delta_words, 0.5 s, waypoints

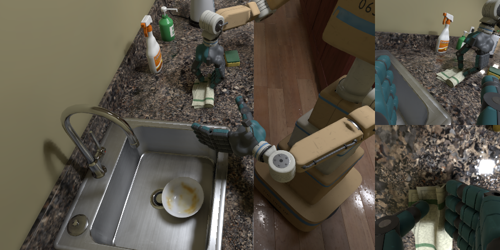R 35 742 895, -7 100 1, 99 7 -14, 29, tips 0 -29 180, 43 25 183, 14 25 183, -14 25 183, -43 25 183. L 65 659 570, -57 11 81, 78 -23 58, 156, tips 0 97 180, 43 -93 183, 14 -93 183, -14 -93 183, -43 -93 183. Camera 1650, -6 77 64, 100 8 0

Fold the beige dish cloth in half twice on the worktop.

R left 2 down 8 near 1 close 1t500500500i500500500m500500500r500500500l500500500 L right 0
